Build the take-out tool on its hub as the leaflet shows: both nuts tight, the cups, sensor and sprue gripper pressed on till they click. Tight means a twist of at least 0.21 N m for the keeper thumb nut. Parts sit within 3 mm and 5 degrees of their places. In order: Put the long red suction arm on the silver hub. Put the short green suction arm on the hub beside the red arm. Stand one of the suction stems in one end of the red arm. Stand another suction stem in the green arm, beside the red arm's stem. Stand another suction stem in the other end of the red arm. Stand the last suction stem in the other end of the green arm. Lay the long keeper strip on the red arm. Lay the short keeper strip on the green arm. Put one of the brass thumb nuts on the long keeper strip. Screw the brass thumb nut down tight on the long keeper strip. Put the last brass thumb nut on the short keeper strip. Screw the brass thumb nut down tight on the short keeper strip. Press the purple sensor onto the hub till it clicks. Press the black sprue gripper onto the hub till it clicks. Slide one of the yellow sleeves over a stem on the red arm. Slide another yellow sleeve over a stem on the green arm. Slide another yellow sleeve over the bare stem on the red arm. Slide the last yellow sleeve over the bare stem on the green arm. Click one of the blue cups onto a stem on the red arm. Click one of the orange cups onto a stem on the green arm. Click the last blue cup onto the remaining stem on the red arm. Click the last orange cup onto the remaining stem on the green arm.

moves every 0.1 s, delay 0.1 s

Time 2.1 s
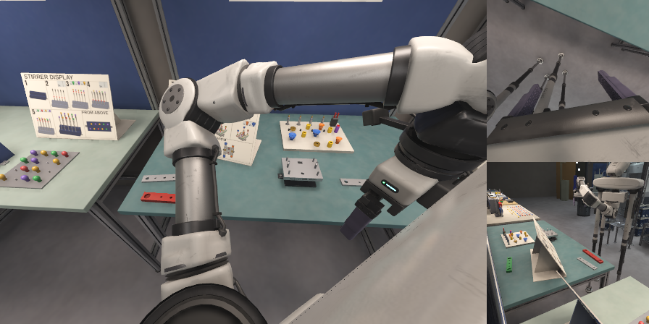C544 R551570288501600499588500548110e474541326

hold
R500497500
R500491500e500491500
R500482500e500482500
R500476500e500477500
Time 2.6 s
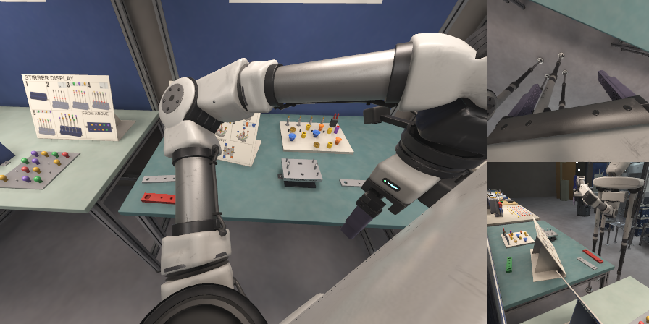C544 R551569288501600499588500548110e474542326

R500474500e500476499
R500477500e500478499
R500481500e500481500
R500485500e500483501
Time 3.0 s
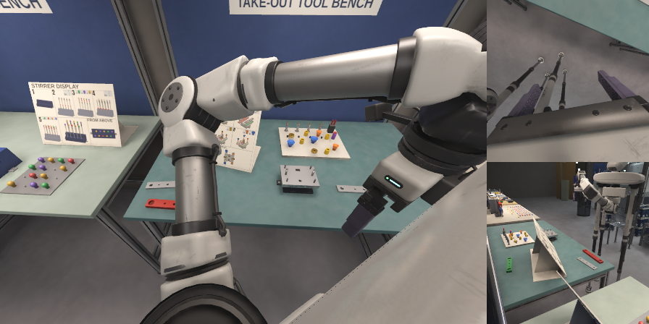C544 R551568288501600499588500548110e474541326

R500492500e500488502
hold
hold
hold
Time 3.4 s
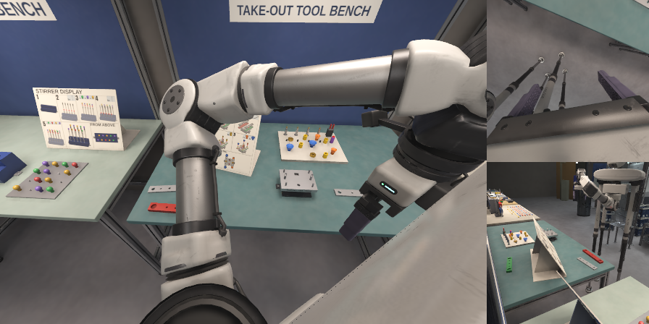C544 R551570288500600499588500548110e474542326

hold
R487507506500494500460
R472515513501488501460
R461520518501486500460
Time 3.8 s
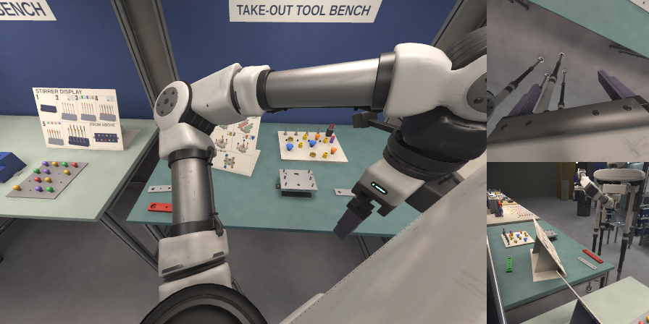C544 R547572290500600500584500554110e471543326

R457522520500486500500e440510481
R456523520499487501500e437508474
R455523520500489501460e441507468
R456523520500490500466e444512466
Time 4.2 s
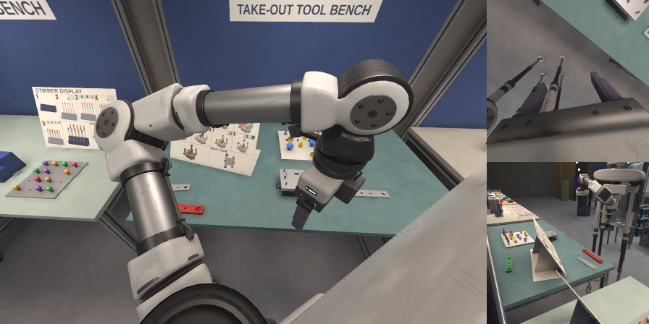C544 R529582299500600500572500569077e447548319

R455524520500491500500e447509459
R456524521500491500500e452511458
R456523520500491501500e457507455
R456523521500492500500e464511456
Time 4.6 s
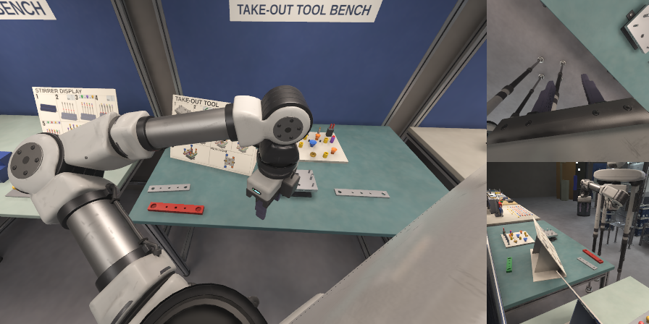C544 R510592309501600500561500579051e424553303

R456523521500492500500e469509456
R456523520500492500500e475506457
R456523520501492501500e479511462
R456524521501491501500e483519469
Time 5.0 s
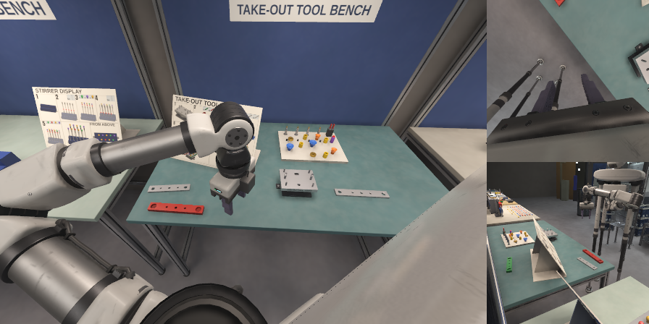C544 R490603318501600499551500586051e409557283

R456524522500491500500e485522472
R456524522500491500500e488518474
R457524521501491500500e492517478
R457524521501491501500
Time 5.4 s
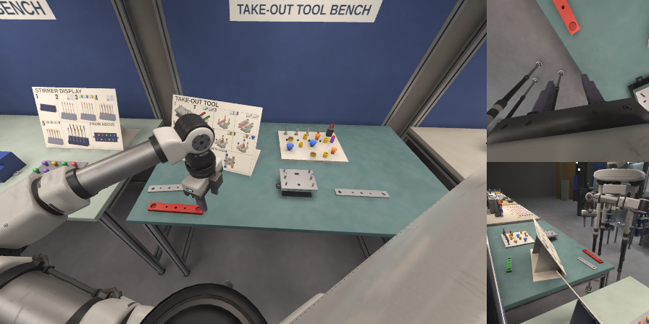C544 R471614327501600499539500592051e402565270

R457524522500491501500
R457525522500490500500
R457525521501488500500
R460524520501487501500
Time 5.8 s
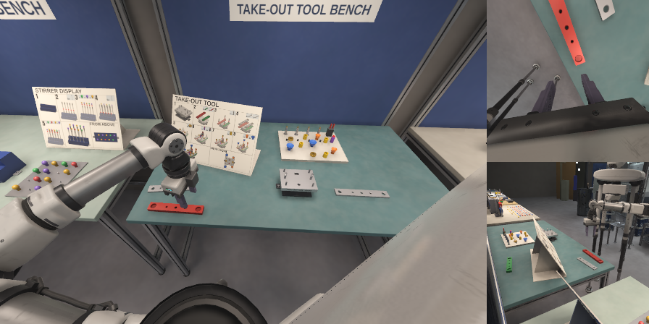C544 R452625337501600499525501597051e400572263

R464523518500487501500
R473519514500490500500
R483514509501494500500
R492507505
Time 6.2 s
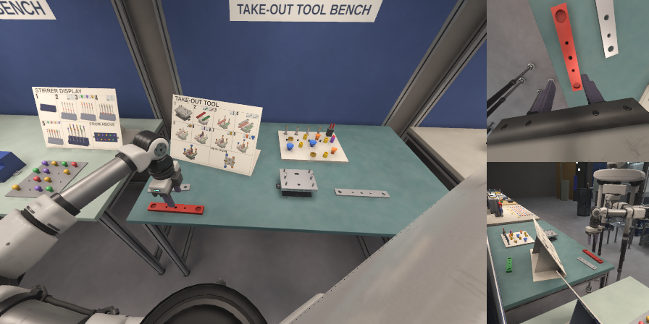C544 R438634343501600499509501600051e399577261

hold
hold
hold
hold
hold
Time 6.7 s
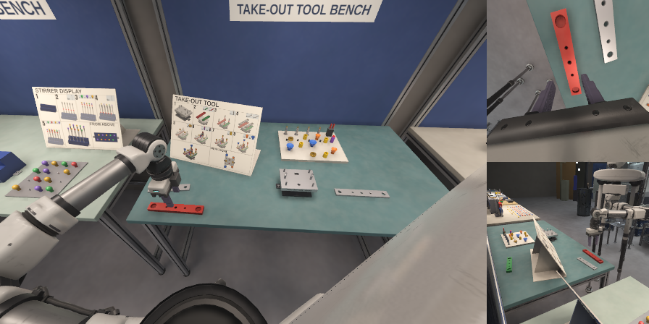C544 R437635344500600500508500600051e399578261

R497515502
R494530504
R493539506
R493540505e502522503
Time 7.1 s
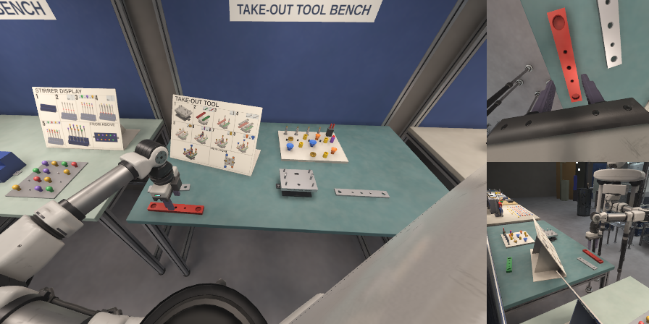C544 R435644345500600500508500600051e399581261

R495532503e502519502
R497521502
R499510500
R500503500
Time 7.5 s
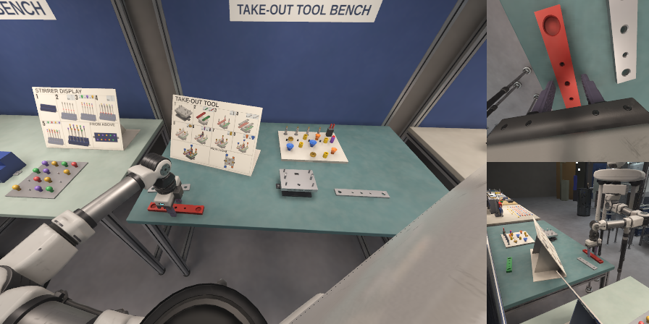C544 R433656347500600500508500600051e400588262

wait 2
R500500500500500500460
R500500500500500500460
R500500500500500500460
hold
R500500500500500500465
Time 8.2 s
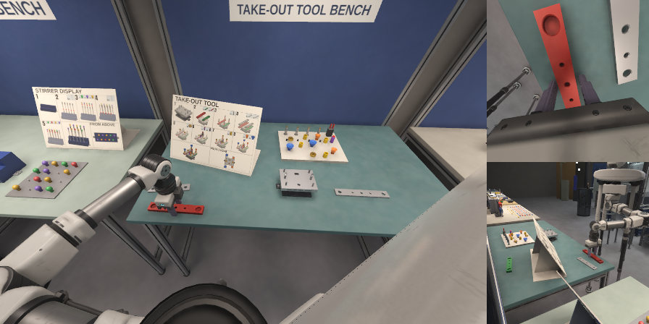C544 R433656347500600500508500600035e400589262

hold
R503492501500503500500
R509479502500507500500
R519470505500513500500
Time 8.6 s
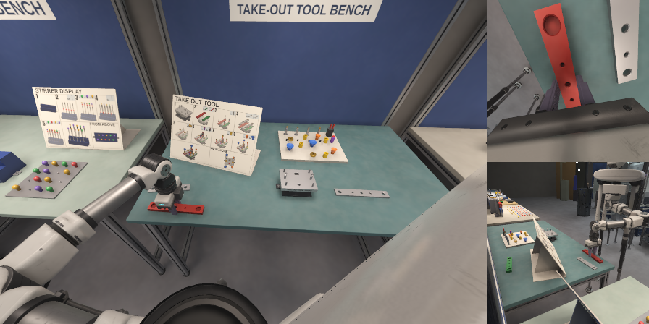C544 R434655347500600500509500600032e400588262

R531467508500520500500
R540471510500523500500
R544476510500521500500
R547480510500519500500
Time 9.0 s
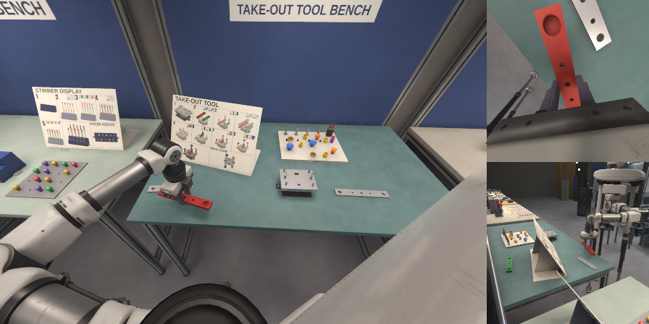C544 R446642350500600500535500594032e401581270

R548482510500518500500e513495535
R549484508500517500500
R549486507500517500500
R549487505500517500500
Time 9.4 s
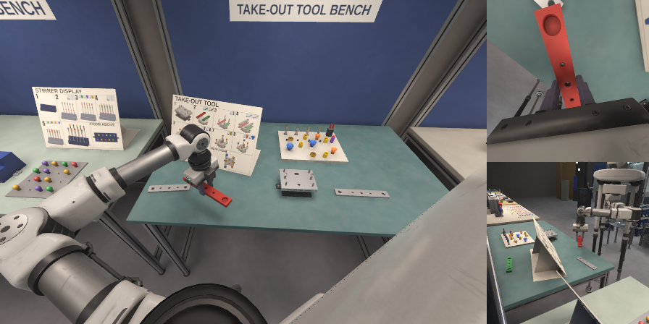C544 R467635353500600500560500580032e407578285

R550488503500517500500
R551490501500517500500
R551491499500517499500
R551492499500517499500
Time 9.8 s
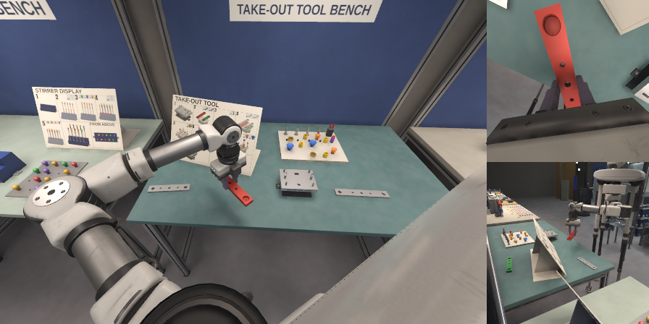C544 R489630355499600500578501562032e417574300

R551493500500518500500
R551495504500519500500
R550497510500519499500
R548498517501519499500
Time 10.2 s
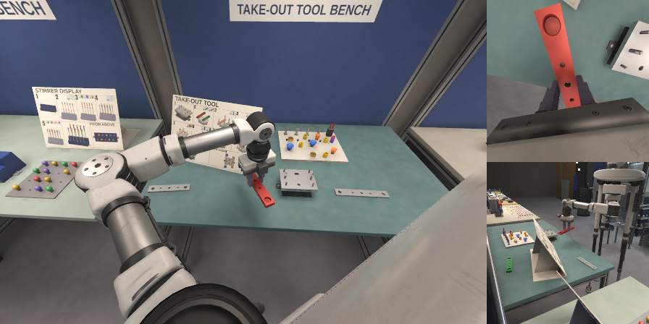C544 R512627355499600500592501538032e431572314

R546500523501519500500
R541502527500518500500
R536504529500518500500
R527505526501514500500
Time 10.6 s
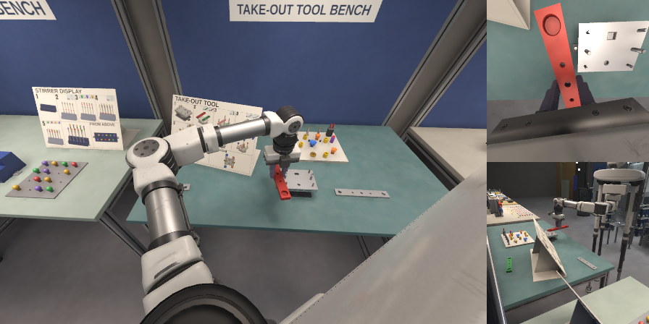C544 R532627364500600499599500511032e449572326

R518507520501508500500
R509506512
hold
hold
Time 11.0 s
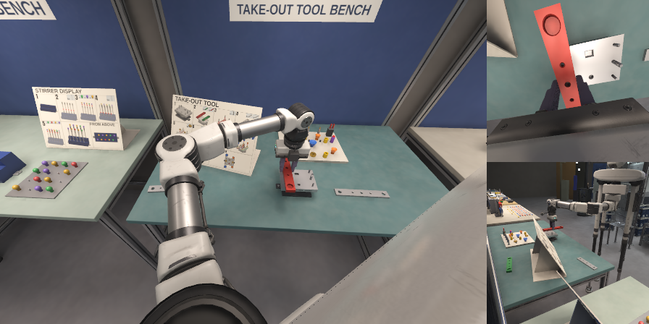C544 R541630372500600500600500496032e460574330

R499499500
hold
R500501500500501499500e499505500
R501505500500502499500
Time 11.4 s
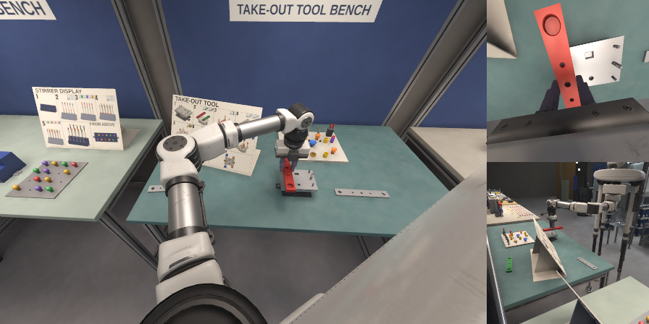C544 R541630372500600500600500497032e460574330

R501507500
R501506499
R501506499
R500508500
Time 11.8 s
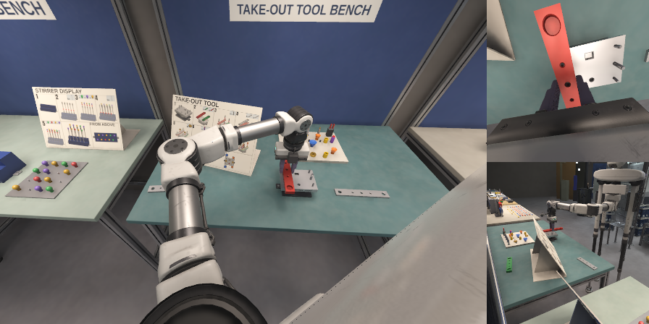C544 R541633372500600500600500495032e460576330

R500510500
R500510500
R500511500
R500511500
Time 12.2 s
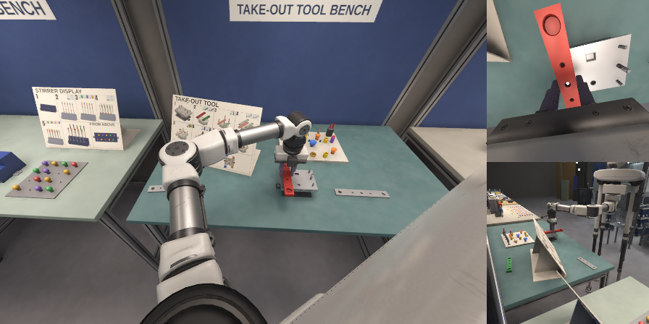C544 R541637372500600500600500495032e460578330

R500510500
R500507500
R500504500
hold
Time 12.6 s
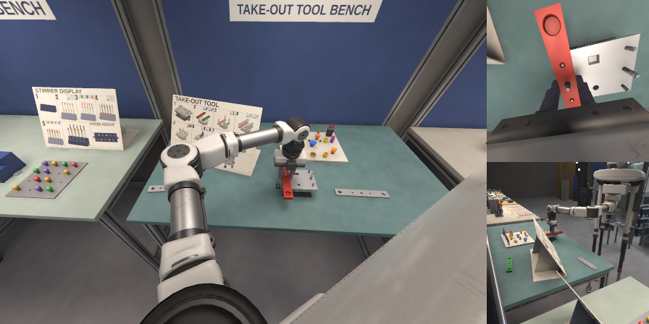C544 R541642372500600500600500495032e460581330

hold
R500500500500500500511
hold
hold
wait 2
